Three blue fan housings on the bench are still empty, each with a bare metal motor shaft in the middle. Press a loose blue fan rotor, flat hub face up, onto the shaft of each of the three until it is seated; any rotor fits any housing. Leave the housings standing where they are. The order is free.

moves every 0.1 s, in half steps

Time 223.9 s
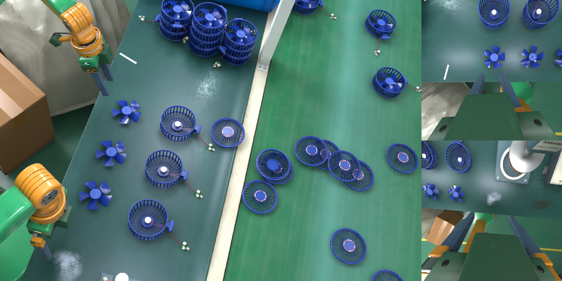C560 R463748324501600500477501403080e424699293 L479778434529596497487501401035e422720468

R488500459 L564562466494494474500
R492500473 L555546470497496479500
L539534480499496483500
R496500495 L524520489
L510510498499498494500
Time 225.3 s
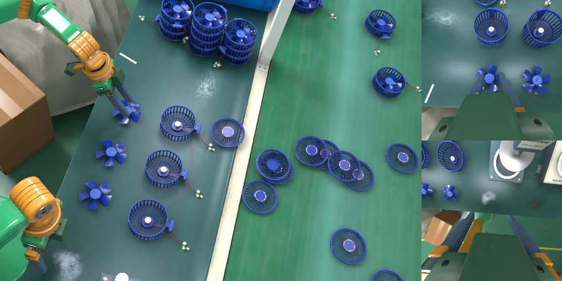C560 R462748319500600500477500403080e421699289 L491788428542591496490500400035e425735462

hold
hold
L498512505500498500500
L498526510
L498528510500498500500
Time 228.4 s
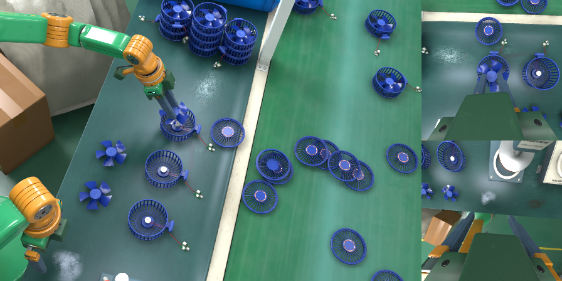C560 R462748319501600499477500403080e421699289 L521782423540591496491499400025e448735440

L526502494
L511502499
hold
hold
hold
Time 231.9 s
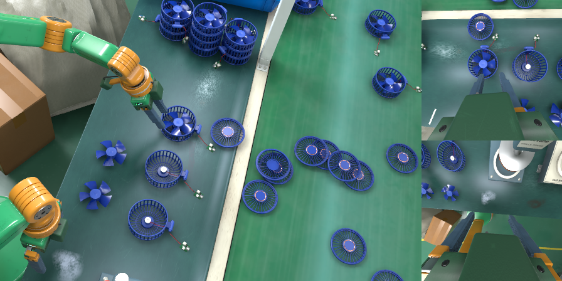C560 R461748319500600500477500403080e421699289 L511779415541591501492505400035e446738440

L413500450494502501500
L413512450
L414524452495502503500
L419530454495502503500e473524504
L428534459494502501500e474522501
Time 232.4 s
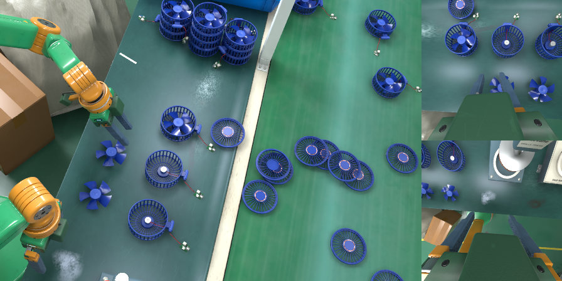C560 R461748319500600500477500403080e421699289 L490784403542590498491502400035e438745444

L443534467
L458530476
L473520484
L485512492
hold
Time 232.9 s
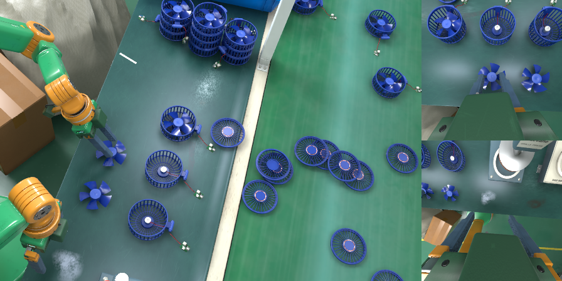C560 R461748319500600500477500403080e421699289 L483789398542590496491501400035e433749443

hold
hold
hold
L500512500500498500500
L501526502
L501530502
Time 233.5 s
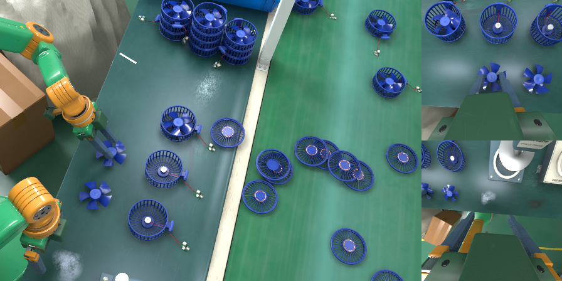C560 R461748319500600500477500403080e421699289 L483792398542591497491500400035e433750443

L500524500
L499518498
L497512499
L498508501498498501500
L500506500
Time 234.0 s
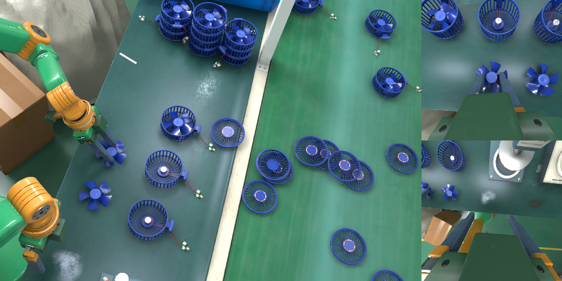C560 R461748319501600500477500403080e421699289 L483796398543590497492500400035e431751443

hold
L500506500500500500500
hold
hold
L500506500499500503465
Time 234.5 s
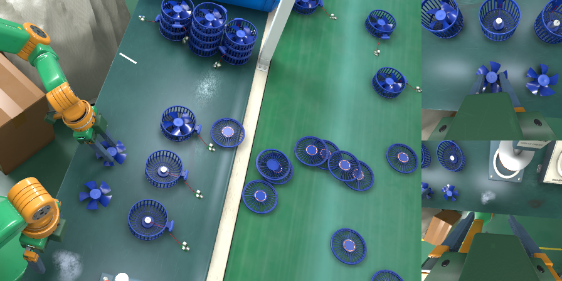C560 R461748319501600500477500403080e421699289 L483796398543590497492500400035e431751443

hold
L503506501500500500500
hold
L503502501
L503486501
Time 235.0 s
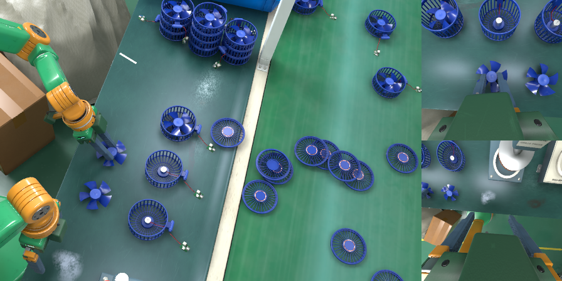C560 R461748319501600500477500403080e421700289 L483796398542591497492500400025e431751443

L506464499
L514440496
L525424493
L548428484
L553450482502500499500
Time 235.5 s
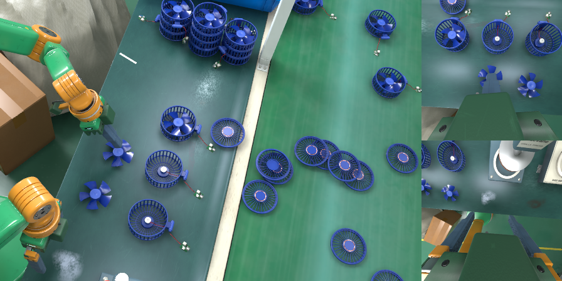C560 R461748319501600500477500403080e421699289 L489781396542591497492500400000e440747438

L533478489
hold
hold
L485522509500492500535
L474546514500484500500
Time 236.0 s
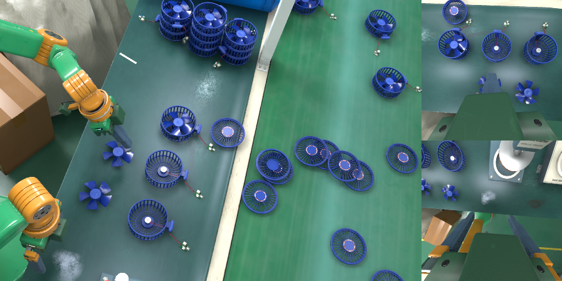C560 R461748319501600500477500403080e421699289 L492780396542591498494500400006e442746436

L470554516498482501500
L474544514497486499500
L483528510500490500500
L490514507
hold
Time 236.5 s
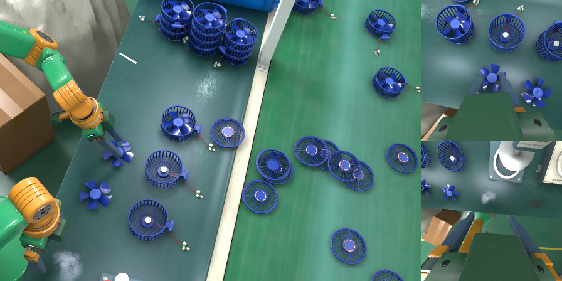C560 R461748319500600500477500403080e421699289 L487790399542591502505500400035e436750438

hold
hold
L498512501
L498524501
L498528501
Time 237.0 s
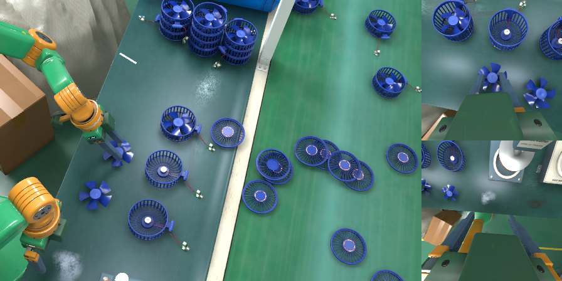C560 R461748319500600500477500403080e421699289 L487793399542591503505500400035e435751438

L497522499
L498516501
L498510501
L496508502
hold
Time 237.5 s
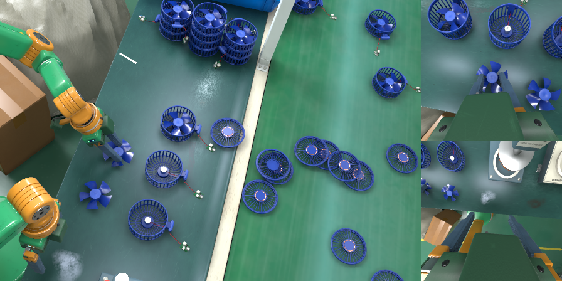C560 R461748319501600500477500403080e421699289 L487796399543590503505500400035e434752439

L498506501498500501500
hold
hold
L500506500501500502465
hold
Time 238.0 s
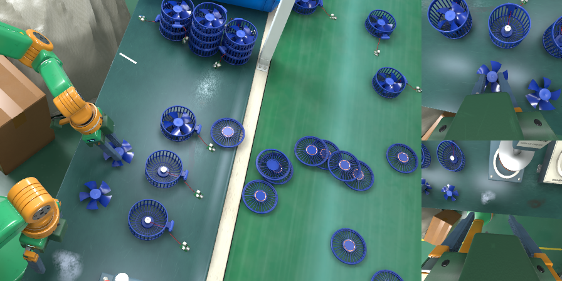C560 R461748319501600500477500403080e421699289 L487796399543590503505500400025e433752439

hold
L501506502
L501502502
L501488502
L504466500
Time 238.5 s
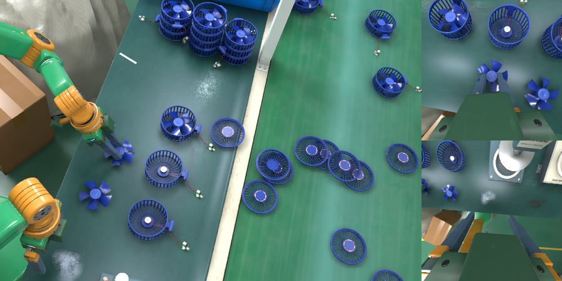C560 R462748319500600500477500403080e421700289 L487794399542591502505500400025e434752438

L510442498500506500500
L518428492499512498500
L537430485501516497500
L556442478502516499500
L543466482502512499500
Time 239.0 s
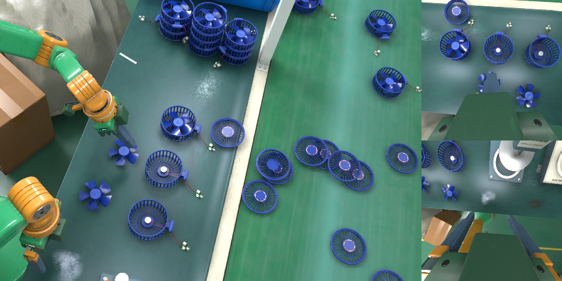C560 R461748319501600500477500403080e421699289 L497778395541591498494500400000e443745435

hold
hold
hold
L483524510500506500535
L472550520500510500500
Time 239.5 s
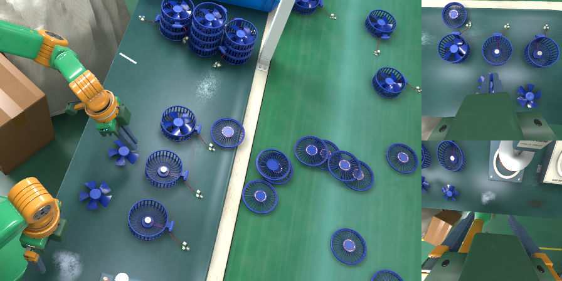C560 R461748319500600500477500403080e421699289 L495781396542591496490500400017e443745435

L467558524498512501500
L472548520498510501500
L482530513500506500500
L490514507
hold
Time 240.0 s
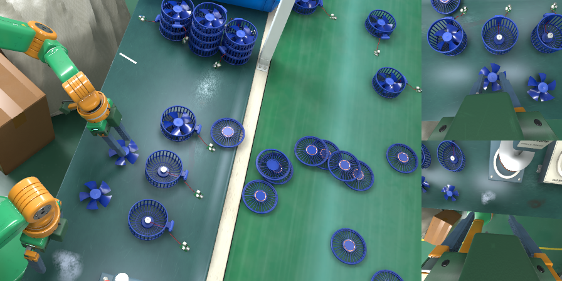C560 R461748319500600500477500403080e421699289 L491790400542590493484500401035e435748443

L498502501
hold
hold
hold
L497510499
L499520498500498500500
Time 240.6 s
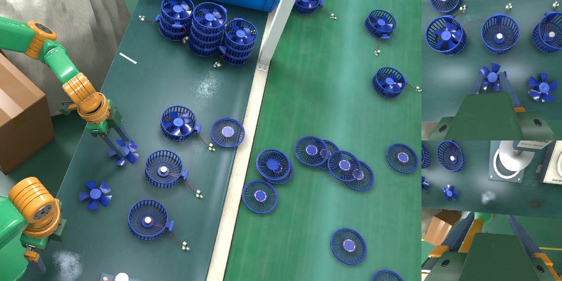C560 R461748319500600500477500403080e421699289 L491792400542591494485500401035e435748442

L499522498
L497520499500498500500
L497514499
L497508499
hold
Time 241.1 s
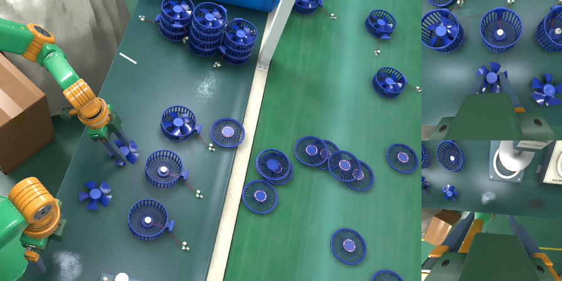C560 R461748319500600500477500403080e421699289 L491795399542591494486500401035e434750442

hold
L498500501
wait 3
L498502501
hold
hold
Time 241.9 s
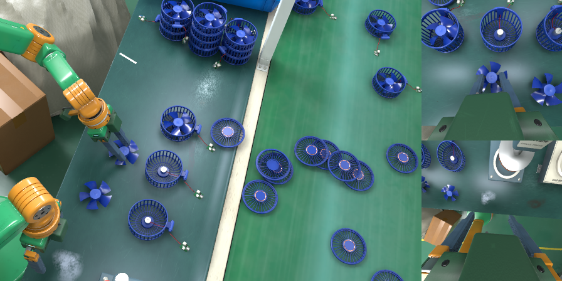C560 R461748319500600500477500403080e421699289 L491796399542591494486500401035e434750442

L498502501500500500465
hold
hold
hold
hold
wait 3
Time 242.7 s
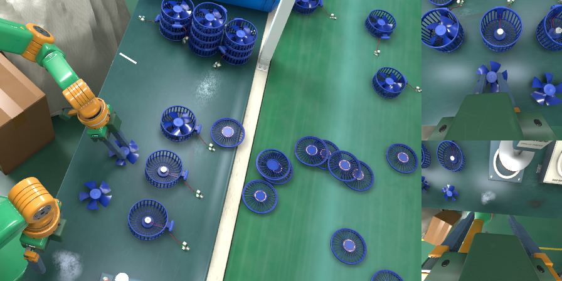C560 R461748319500600500477500403080e421699289 L491796399542591494486500401025e434750442

L502480499
L505456497
L516434492
L531428486
L558440473
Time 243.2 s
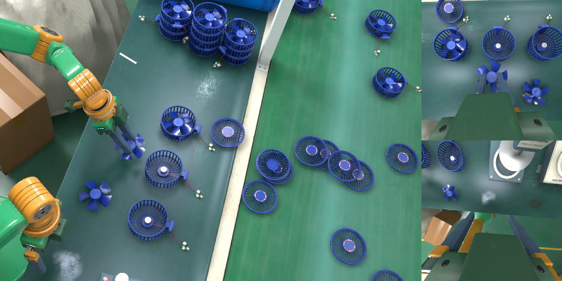C560 R461748319500600500477500403080e421699289 L496782397541591494486500401025e440747439

L578462464
L583488459500500496500
L575508463
L555516472
L538516482
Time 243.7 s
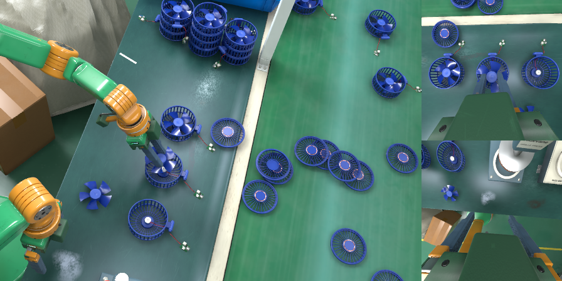C560 R462748319501600500477500403080e421699289 L514782388541591494486500401025e450740424

L520510491
L508506498
L502502499
hold
hold
hold
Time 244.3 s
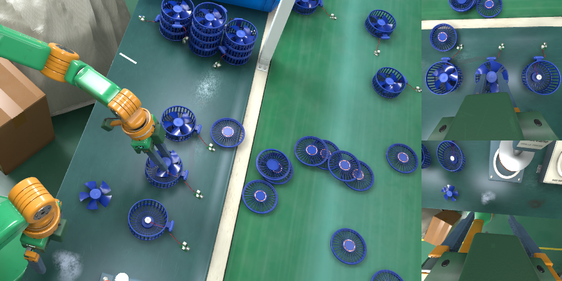C560 R461748319500600500477500403080e421699289 L516784387542591494485500401025e451739422

L497512503
L495524504
L495532503
L496532502
L496526502
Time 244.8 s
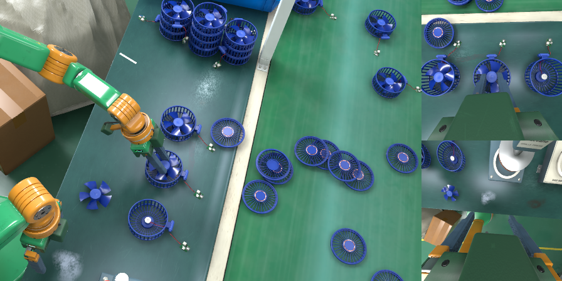C560 R461748319500600500477500403080e421699289 L516790387542591494485500401025e450741422

L496518502
L498510501
L498508501
L498508501
L496508500
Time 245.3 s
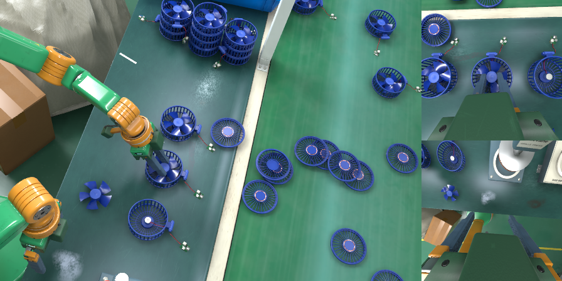C560 R461748319501600500477500403080e421699289 L516793388542590494485500401025e449742421

hold
L498508501
L498504501
L498500501
hold
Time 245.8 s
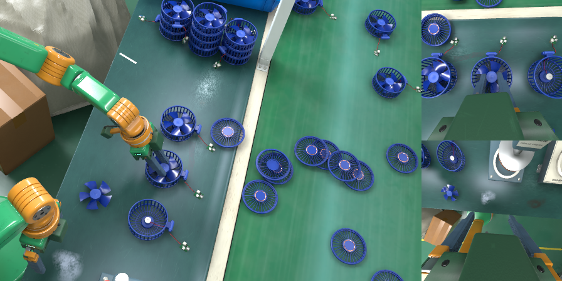C560 R461748319500600500477500403080e421699289 L515793388542591494485500401025e449742421

hold
hold
L498500501500498500515
L498500501500498500510
hold
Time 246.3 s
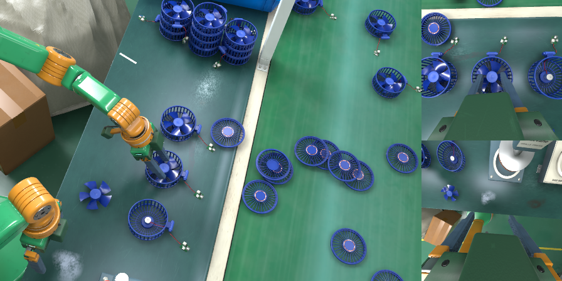C560 R461748319500600500477500403080e421699289 L516793388542591495486500401035e449742421

hold
L496494500
L493476499
L488456497
L465440487499500498500
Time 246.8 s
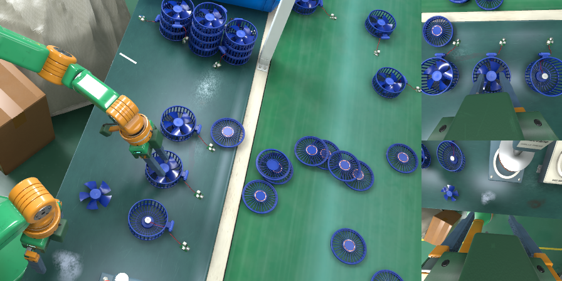C560 R461748319500600500477500403080e421699289 L515788387542591494486500401035e449742422

L443438476498500496500
L417456464498498496500e489514505
L403480457498498496500
L397506453500498496500
L399524454499498498500
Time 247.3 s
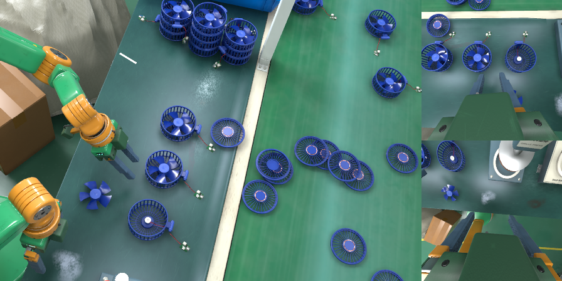C560 R461748319500600500477500403080e421699289 L495779378548588494488500401035e445747423

L408536459499498498500
L420542465499498498500
L439538473
L458532482
L477520493
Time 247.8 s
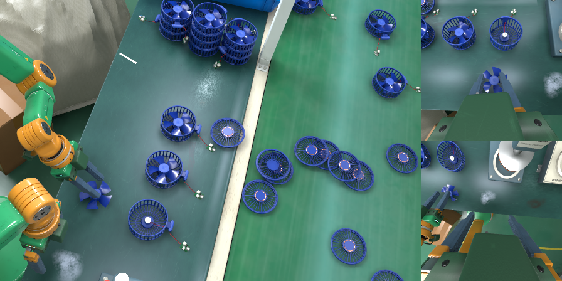C560 R461748319500600500477500403080e421699289 L478788369550586495490501401035e437755419

L488510499498500501500
hold
hold
L498500501
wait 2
L502512499500498500500
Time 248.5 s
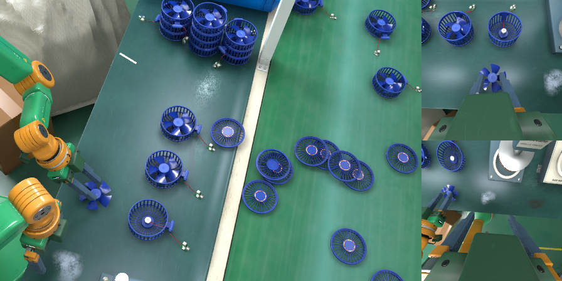C560 R461748319500600500477500403080e421699289 L476789369550586495490500401035e436755419

L504524498500496500500
L502528499500496500500
L500524500
L498516501
L498510501
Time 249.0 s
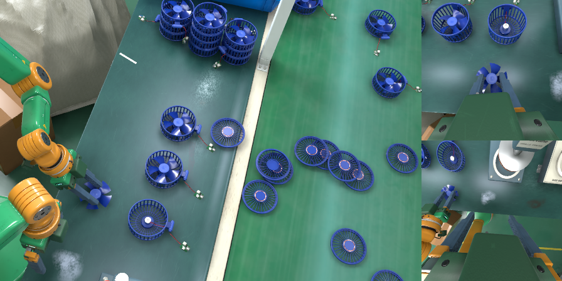C560 R461748319500600500477500403080e421699289 L477795369550586496492500400035e434756419

hold
hold
hold
L501502502501498502465
hold
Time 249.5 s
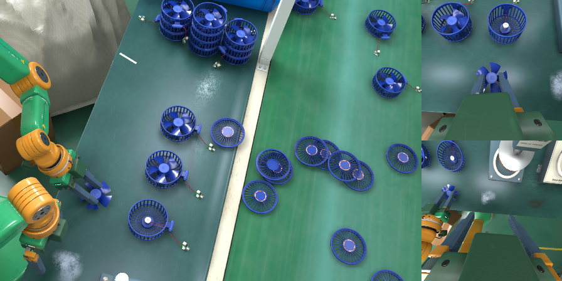C560 R461748319500600500477500403080e421699289 L477795369550586496492500400026e434756419

L503500501498500501500
hold
hold
hold
hold
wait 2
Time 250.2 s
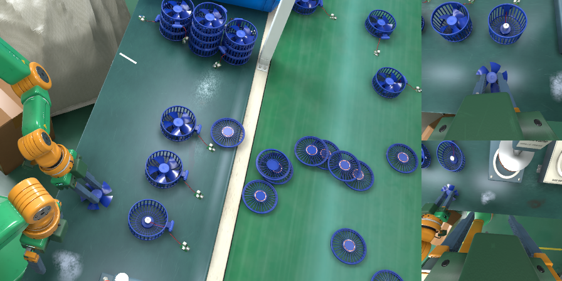C560 R461748318501600500477500403080e421699289 L477795369550587496492500400025e434756419

hold
L499502503
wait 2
L501482502
L504458500502502499500
L515436495502508499500e533476487
L527426487502512499500e543468484
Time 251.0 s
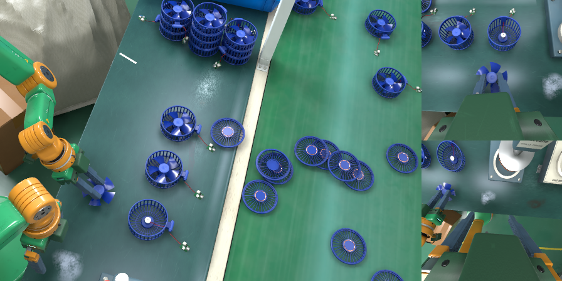C560 R461748319500600500477500403080e421699289 L479786368550587495489500401025e438754417

L548432475499516498500
L567448464499518498500
L583472459499520498500
L586494458498520496500
L581514460497518495500
